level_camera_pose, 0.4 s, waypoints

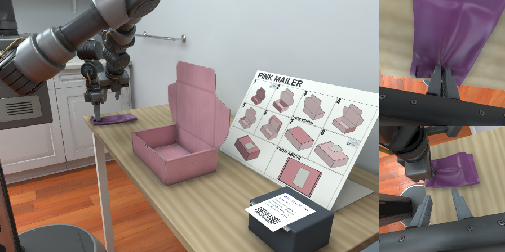R -313 289 1153, -29 82 50, 86 0 50, 40. L -400 401 1232, 0 100 0, 44 0 -90, 6. Base. Camera 425, 0 34 94, 100 0 0
R422572538471582550586500550040 L400600558500600500544500410006 B500500500

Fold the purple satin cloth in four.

L401595559500600500545500410006
